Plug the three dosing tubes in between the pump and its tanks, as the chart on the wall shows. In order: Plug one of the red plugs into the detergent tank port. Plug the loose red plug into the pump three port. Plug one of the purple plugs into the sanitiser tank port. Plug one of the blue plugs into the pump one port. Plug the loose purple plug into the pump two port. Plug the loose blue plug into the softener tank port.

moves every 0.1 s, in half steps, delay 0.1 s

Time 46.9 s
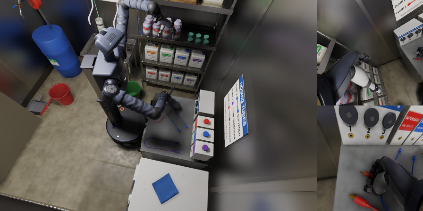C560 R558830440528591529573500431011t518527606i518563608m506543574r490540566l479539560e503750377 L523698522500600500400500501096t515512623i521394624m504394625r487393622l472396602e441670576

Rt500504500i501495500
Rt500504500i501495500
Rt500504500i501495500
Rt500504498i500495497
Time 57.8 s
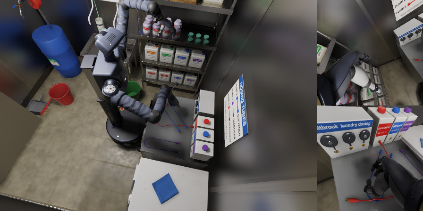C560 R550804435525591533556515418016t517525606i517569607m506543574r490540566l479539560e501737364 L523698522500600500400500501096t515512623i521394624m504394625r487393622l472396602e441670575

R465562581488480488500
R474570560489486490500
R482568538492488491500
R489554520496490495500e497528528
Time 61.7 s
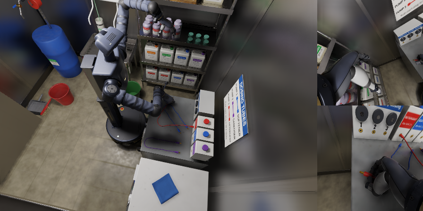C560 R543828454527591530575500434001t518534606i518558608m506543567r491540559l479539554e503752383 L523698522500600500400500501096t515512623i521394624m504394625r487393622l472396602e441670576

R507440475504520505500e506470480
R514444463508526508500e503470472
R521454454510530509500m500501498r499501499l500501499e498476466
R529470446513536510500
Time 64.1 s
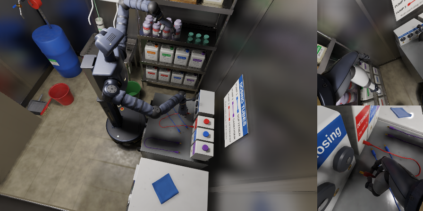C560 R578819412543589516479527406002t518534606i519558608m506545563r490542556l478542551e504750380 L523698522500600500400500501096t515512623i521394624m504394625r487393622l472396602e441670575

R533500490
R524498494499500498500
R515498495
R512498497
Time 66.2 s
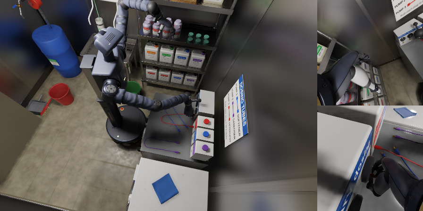C560 R591819409549586513477528407001t514535605i518558608m506545563r490542556l478542551e506750392 L522698522500600500400500501096t515512623i521394624m504394625r487393622l472396602e441670575

R501502497
R495502498
R491502500
hold
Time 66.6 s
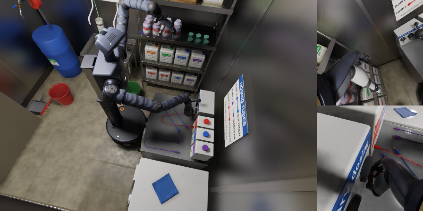C560 R590819409550586513477528407002t516535605i519558608m506545563r490542556l478542551e506750389 L524698522500600500400500501096t515512623i521394624m504394625r487393622l472396602e441670576

hold
Rt503517490i503482488r500501500
Rt501506497i501493497
Rt500499500i500501500r500499500
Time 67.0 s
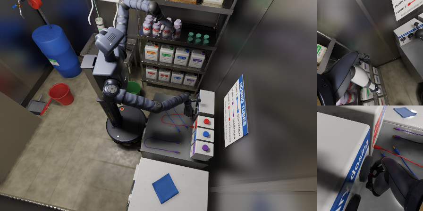C560 R590819409549586513477528407002t516535606i519558608m506545563r490542556l478542551e506750389 L523698522500600500400500501096t515512623i521394624m504394625r487393622l472396602e441670576

R496500500t500498500i499502500r500499500
Rt500497500i500503500
Rt500496500i500504500
Rt500490500i499510499m500499505r500499502l500498504
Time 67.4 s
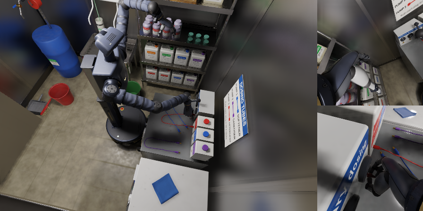C560 R590819409549586513477528407006t517532606i519561609m506545563r490542556l478542551e505750388 L523698522500600500400500501096t515512623i521394624m504394625r487393622l472396602e441670576

Ri499508499m500500506r500499506l500499503
Rt500496500m500500506r500499505l501498506
Ri499501500m500500506l500500503
R498496501m500499505r500500502l500500503
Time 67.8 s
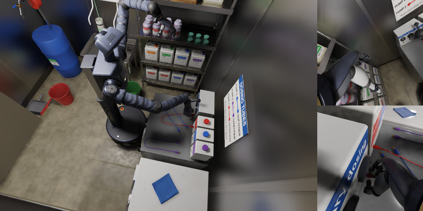C560 R589819409549586513477528407018t517524606i518569608m506545569r490540561l478540556e505750388 L523698522500600500400500501096t515512623i521394624m504394625r487393622l472396602e441670576

R490480498r500500502l500500502
R479462492e498480455
R463450475498500501500m500500501r500500502e494470431
R450446456496498502500r500500502l500500501
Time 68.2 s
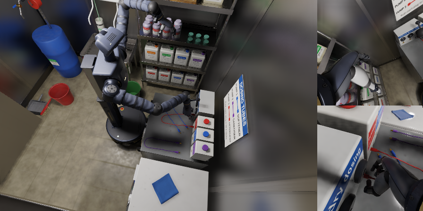C560 R586814408549586513477527407017t517525606i517569608m506544573r490540563l478540558e505748383 L523698522500600500400500501096t515512623i521394624m504394625r487393622l472396602e441670576

R447450438495498502500r500500502
R447458425493498505500r500500502
R452468414493498505500l501499501
R455476408491496504500e458476420
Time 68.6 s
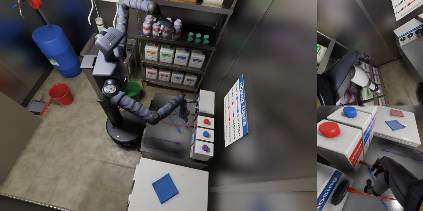C560 R574804393547587510478523405017t517525606i517569608m506544574r490540566l478540559e500742364 L523698522500600500400500502096t515512623i521394624m504394625r487393622l472396602e441670575

R453486403491496504500e453476422
R450492402493496503500e445482424
R454498404493494503500e441484430
R455500408495492502500
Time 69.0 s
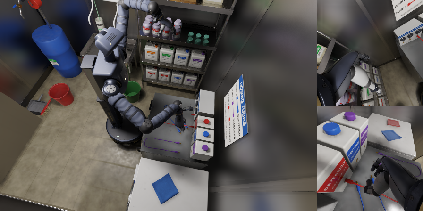C560 R564801372545589506481516403017t517525606i517569608m506544574r490540566l479539560e489738346 L523698522500600500400500501096t515512623i521394624m504394625r487393622l472396602e441670576

R454508411495492504500
R454516411495492504500
R457526407493494503500
R461534406492496501500e445494465
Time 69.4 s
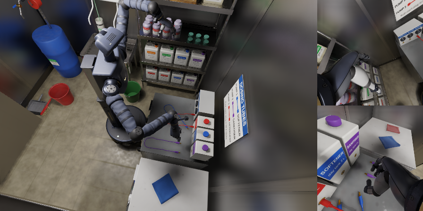C560 R554803352543590505487512402017t517525606i517569608m506544574r490540566l479539560e475735333 L523698522500600500400500501096t515512623i521394624m504394625r487393622l472396602e441670576

R465544410490498502500
R469552420490502502500
R477560438490504502500
R484562454490506502500
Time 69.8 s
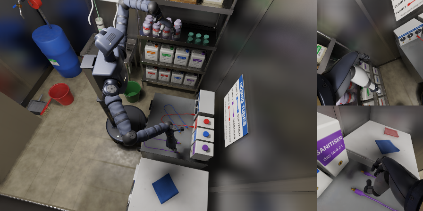C560 R547814332541591499487505401017t517525606i517569608m506544574r490540566l479539560e465736327 L523698522500600500400500501096t515512623i521394624m504394625r487393622l472396602e441670576

R493552475493504503500
R499536487
R500516496497500499500
R499504498
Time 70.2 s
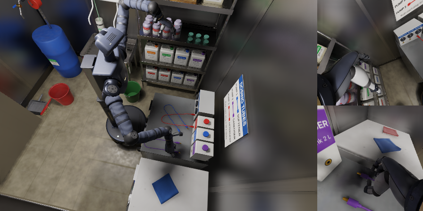C560 R546824327540592494485500401017t517525606i517569608m506544574r490540566l479539560e466740329 L523698522500600500400500501096t515512623i521394624m504394625r487393622l472396602e441670576

hold
hold
R511510500501502502500
R520520500501504502500e524506516
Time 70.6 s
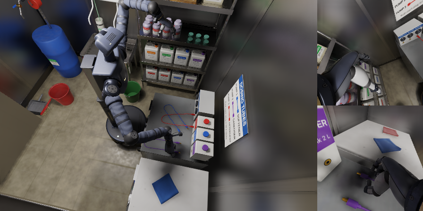C560 R546824327540591494485500401017t517525606i517569608m506544574r490540566l479539560e466741329 L523698522500600500400500501096t515512623i521394624m504394625r487393622l472396602e441670576

R516524502
R510522498
R502518499
R500510500
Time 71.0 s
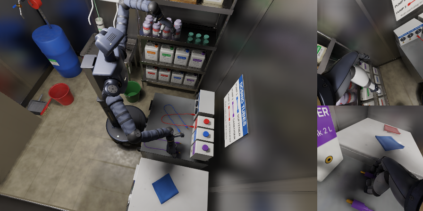C560 R549830327539592493483500401017t517525606i517569608m506544574r490540566l479539560e471743332 L523698522500600500400500501096t515512623i521394624m504394625r487393622l472396602e441670576

R501506502
hold
hold
Rt501500501
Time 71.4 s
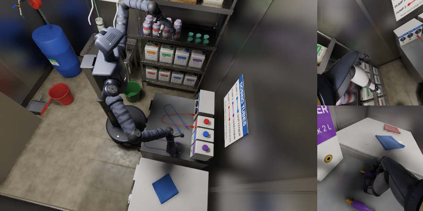C560 R549830327540592493483500401016t517525606i517569608m506544574r490540566l479539560e471744332 L523698522500600500400500501096t515512623i521394624m504394625r487393622l472396602e441670576

hold
Rt501504501i501495500
hold
Rt500504500i500495500
R501504497500502500500t500503500i500495500
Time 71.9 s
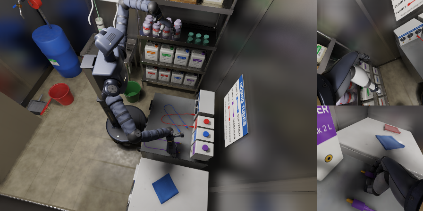C560 R549830327540592493483500401012t518527607i518566608m506544574r490540566l479539560e471744332 L523698522500600500400500501096t515512623i521394624m504394625r487393622l472396602e441670576

Ri501495500
Rt500502500i501495500
R499502498t500503500i501495500
Rt499504500i500495500
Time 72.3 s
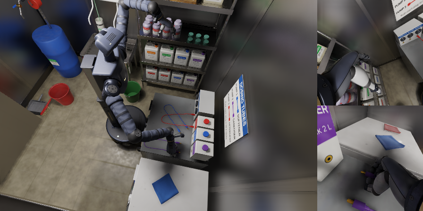C560 R549830327540592493483500402007t518530606i518560608m507544574r490540566l479539560e471744333 L523698522500600500400500501096t515512623i521394624m504394625r487393622l472396602e441670576

Rt500502500i500499500
R500498500t501509495i502491494m500500498r500500498l500500499
R496484502t502518489i504483488m500500497r500500497l500500497
R495466502504500500500t502519489i504482487m500500497l501500497
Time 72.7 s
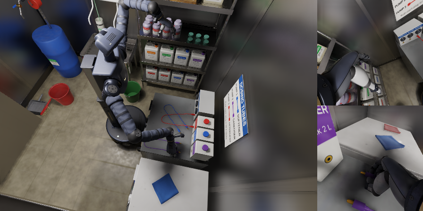C560 R549830327539592493483500402003t518532606i519558608m507544574r490540566l479539559e471744332 L523698522500600500400500501096t515512623i521394624m504394625r487393622l472396602e441670576

R500452504513500499500t501514493i502485492m500500497r500500497
R510448507518502496500t501510496i502489495m500500497r500500497l501501497
R527458508523502499500m500500497
R545474509527500497500m500500497r500500497
